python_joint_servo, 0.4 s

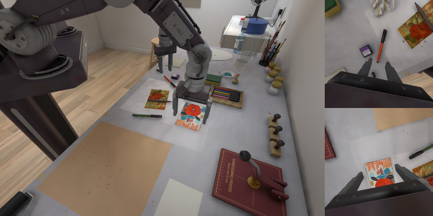R joints 21 64 73 0 43 -68, 498 -359 42, 0 0 -100, -73 69 0, 110. L joints -20 70 56 1 54 -65, 534 13 57, -1 -1 -100, -100 -10 1, 46. Torso joints 655. Camera 257 -728 482, 24 70 -68, 94 -34 -2
right.servo_j([0.371, 1.119, 1.274, -0.006, 0.746, -1.179])
right.gripper.move(0.110)
left.servo_j([-0.348, 1.220, 0.973, 0.009, 0.950, -1.131])
left.gripper.move(0.046)
torso.move(0.655)

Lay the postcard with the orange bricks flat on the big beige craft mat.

right.servo_j([0.371, 1.124, 1.277, -0.004, 0.736, -1.178])
left.servo_j([-0.350, 1.235, 0.948, -0.002, 0.960, -1.140])
left.gripper.move(0.049)
